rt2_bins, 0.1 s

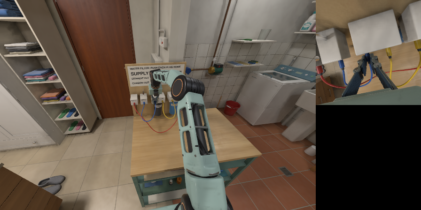R 751 33 240, 30 -1 -95, -1 -100 0, 13. Base. Head -9 35. Camera 6 122 742, 81 -12 -58, -15 -99 0

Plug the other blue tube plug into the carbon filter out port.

0 125 128 128 128 128 128 255 128 128 128 128 128
